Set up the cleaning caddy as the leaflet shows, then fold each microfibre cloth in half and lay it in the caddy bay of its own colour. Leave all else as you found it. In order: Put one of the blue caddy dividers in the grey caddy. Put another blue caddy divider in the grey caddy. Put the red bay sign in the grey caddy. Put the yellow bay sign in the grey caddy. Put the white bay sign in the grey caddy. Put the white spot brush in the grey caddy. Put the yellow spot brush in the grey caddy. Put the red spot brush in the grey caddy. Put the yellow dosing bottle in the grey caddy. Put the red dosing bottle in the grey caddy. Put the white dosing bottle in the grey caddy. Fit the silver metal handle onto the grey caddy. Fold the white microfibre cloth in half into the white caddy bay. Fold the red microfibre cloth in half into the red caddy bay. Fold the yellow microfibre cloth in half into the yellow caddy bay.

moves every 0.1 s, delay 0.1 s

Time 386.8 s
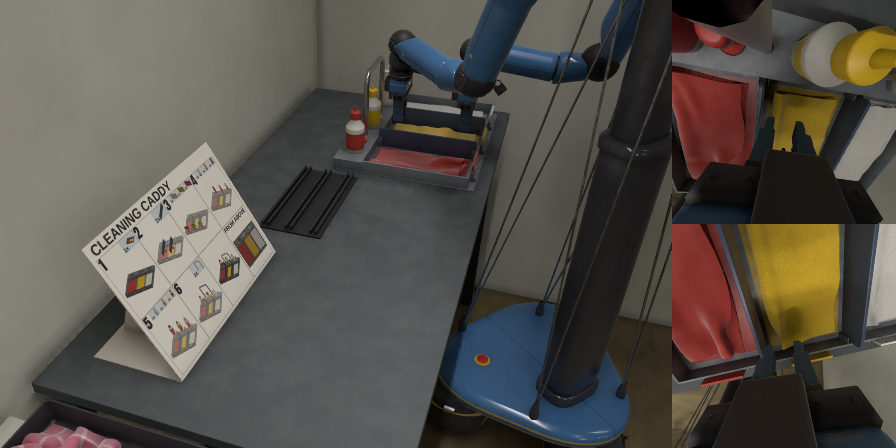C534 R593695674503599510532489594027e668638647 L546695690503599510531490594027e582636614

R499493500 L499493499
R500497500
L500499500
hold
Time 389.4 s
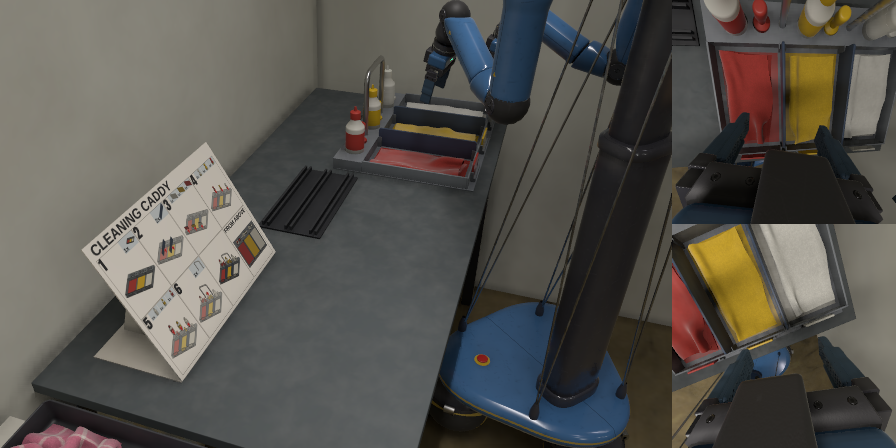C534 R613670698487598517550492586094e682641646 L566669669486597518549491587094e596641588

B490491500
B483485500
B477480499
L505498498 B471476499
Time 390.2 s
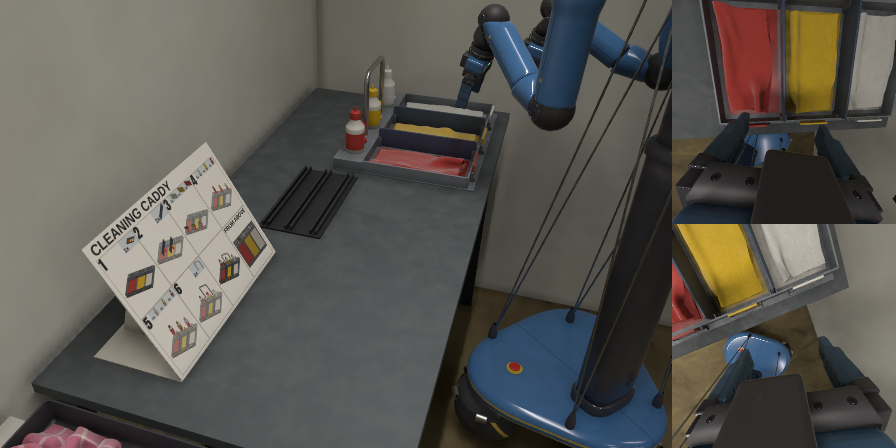C534 R639670689487598517550492586094e705641638 L592669660486597518549491586094e619641580

B464470499
B466472500
B470475500
B475479500
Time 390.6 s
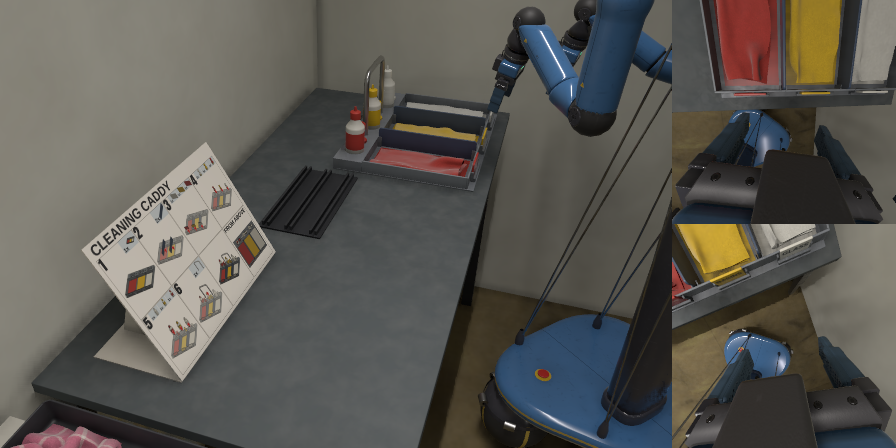C534 R660670682487598517550492586094e729641629 L613669653486597518550491586094e642641571

B481484500
B488489500
hold
hold
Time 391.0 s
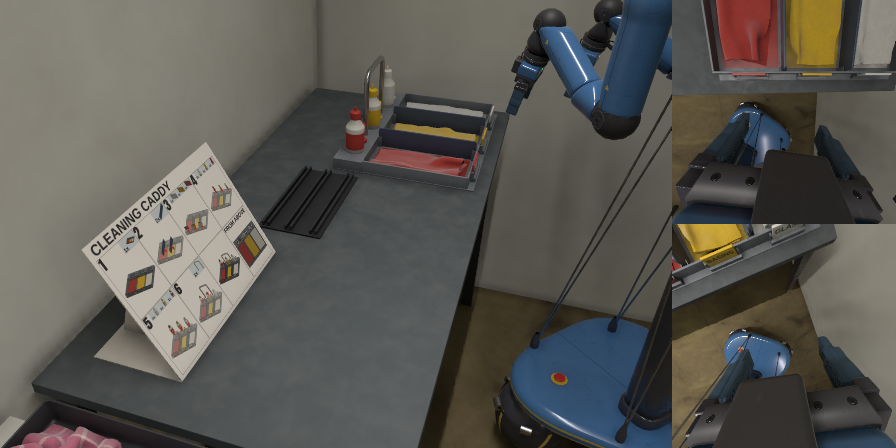C534 R668670679486598517550492586094e736641626 L621669650486597518550491586094e649641569

hold
hold
hold
hold
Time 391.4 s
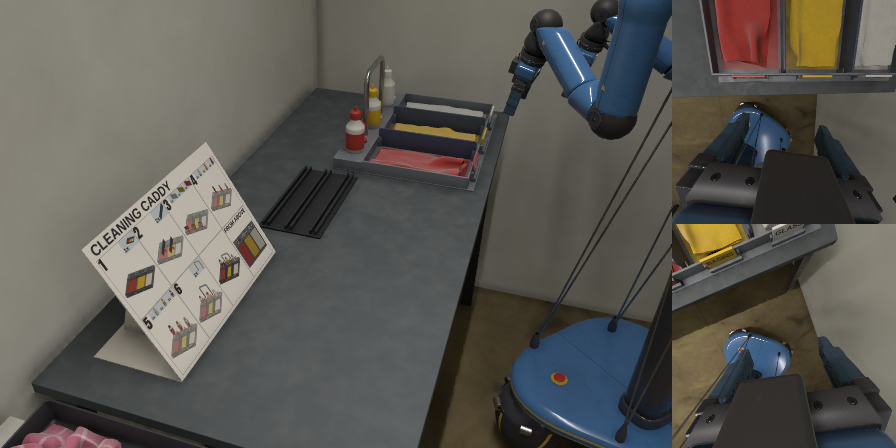C534 R666670680487598517550492586094e736641627 L619670651486598518550491586094e649641569

hold
hold
hold
hold
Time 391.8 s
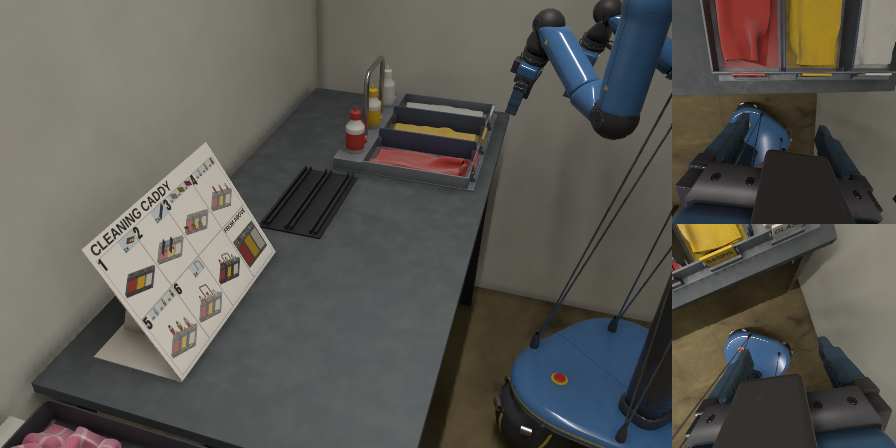C534 R667670679487598517550492586094e736641627 L620669650486597518550491586094e650641569

hold
hold
hold
hold
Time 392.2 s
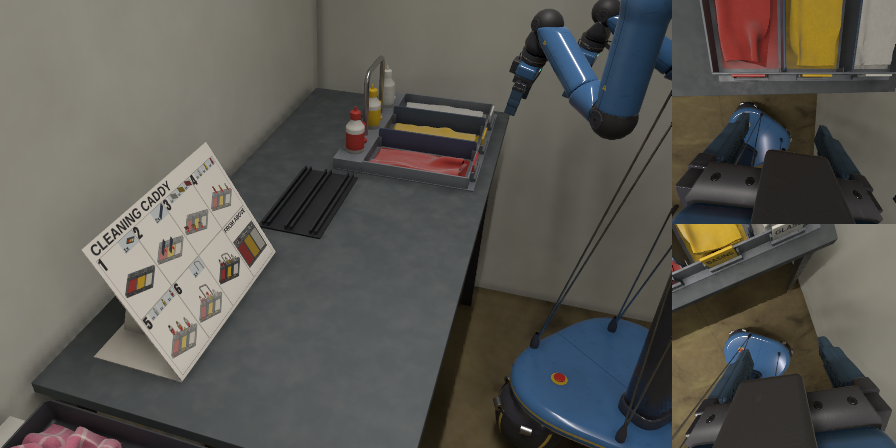C534 R667670679487598517550492586094e736641627 L620669650486597518550491586094e649641569

hold
hold
hold
hold
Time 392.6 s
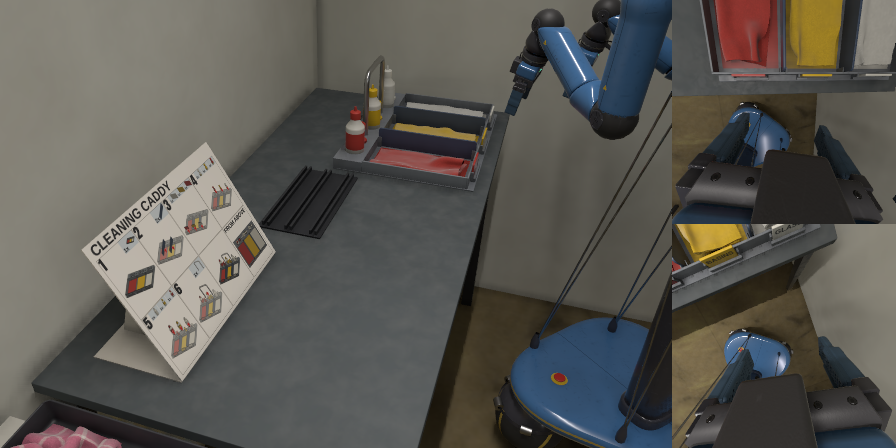C534 R667670679487598517550492586094e736641627 L620669650486597518550491586094e650641569

hold
hold
hold
hold
hold
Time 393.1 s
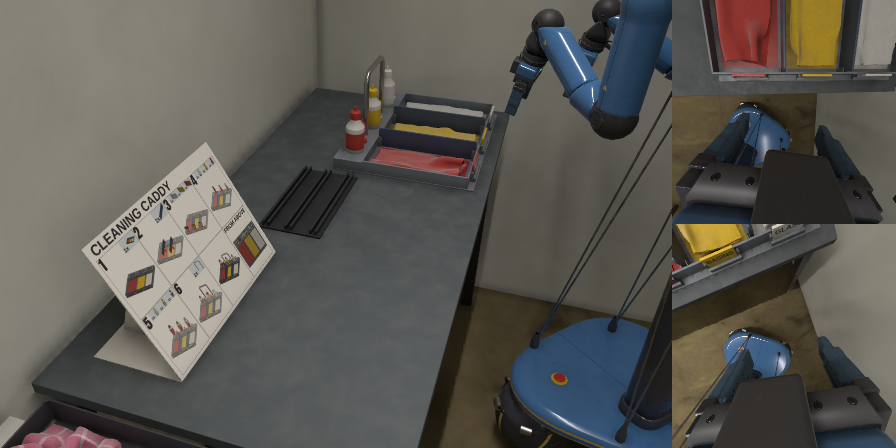C534 R667670679487598517550492586094e736641627 L620669650486597518550491586094e650641569

done
